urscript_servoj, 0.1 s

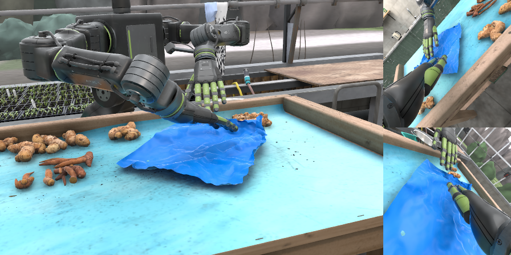R joints 85 61 -90 58 135 -80 -87, 515 -397 911, 3 13 -99, 21 97 13, 29, tips 56 104 74, 27 141 99, 5 154 102, -18 143 99, -40 123 85. L joints 88 6 -89 98 66 -59 37, 414 -165 939, 2 -3 -100, -49 87 -3, 29, tips 55 -104 74, 26 -142 99, 4 -154 102, -17 -143 100, -39 -123 85. Torso joints 376. Camera 843 -971 1181, -48 82 -31, 87 49 -5
servoj([1.4772, 1.0689, -1.5631, 1.0130, 2.3521, -1.3946, -1.5180]) # right
rq_move(179) # right
set_thumb([0.056, 0.104, 0.074]) # right
set_index([0.027, 0.141, 0.099]) # right
set_middle([0.005, 0.154, 0.102]) # right
set_ring([-0.018, 0.143, 0.099]) # right
set_little([-0.040, 0.123, 0.085]) # right
servoj([1.5401, 0.1126, -1.5477, 1.7092, 1.1523, -1.0217, 0.6404]) # left
rq_move(178) # left
set_thumb([0.055, -0.104, 0.074]) # left
set_index([0.026, -0.142, 0.099]) # left
set_middle([0.004, -0.154, 0.102]) # left
set_ring([-0.017, -0.143, 0.100]) # left
set_little([-0.039, -0.123, 0.085]) # left
set_torso([0.376])

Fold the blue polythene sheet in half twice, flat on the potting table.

servoj([1.4770, 1.0687, -1.5624, 1.0124, 2.3528, -1.3959, -1.5201]) # right
set_index([0.026, 0.142, 0.099]) # right
set_ring([-0.017, 0.143, 0.100]) # right
servoj([1.4949, 0.0651, -1.5758, 1.6501, 1.0986, -0.9890, 0.6422]) # left
set_thumb([0.055, -0.103, 0.075]) # left
set_index([0.027, -0.141, 0.100]) # left
set_ring([-0.018, -0.143, 0.099]) # left
set_little([-0.039, -0.122, 0.086]) # left
